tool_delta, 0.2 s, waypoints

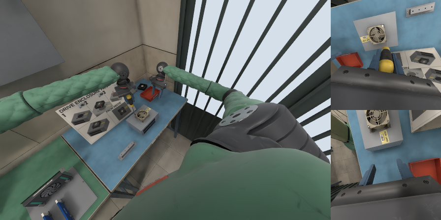R -71 603 654, -25 91 -34, -81 0 58, 60. L -224 509 494, 0 100 0, -86 0 -51, 29. Base. Head -38 50. Camera 766, 0 77 64, 100 0 0

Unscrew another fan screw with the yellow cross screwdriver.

R501500500 L500499503500500461471 B500500500
